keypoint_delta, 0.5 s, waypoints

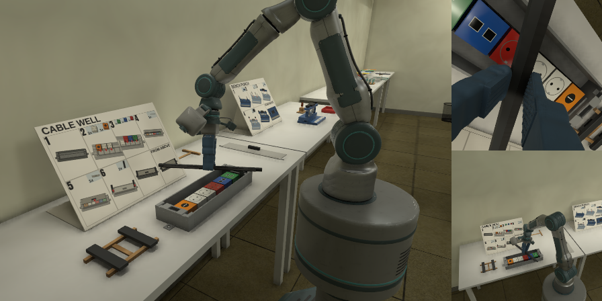R -55 365 870, -3 96 -28, -12 -28 -95, 18. Base. Camera 469, 0 34 94, 100 0 0

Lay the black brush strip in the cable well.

R517501490484496496468502519 B500499500
